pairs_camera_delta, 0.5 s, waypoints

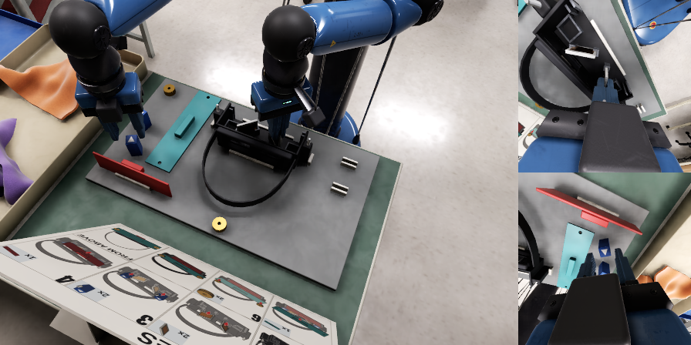R -249 -80 678, -3 51 86, -99 10 -10, 38. L 35 -83 699, -3 51 86, 93 -29 21, 4. Base. Camera 632, 3 -51 -86

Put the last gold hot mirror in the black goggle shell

R: position x=-1 y=+9 z=+17 | L: position x=+0 y=+5 z=+10 grip=-4 | base forward=+0 left=+0 turn_left=+0.0
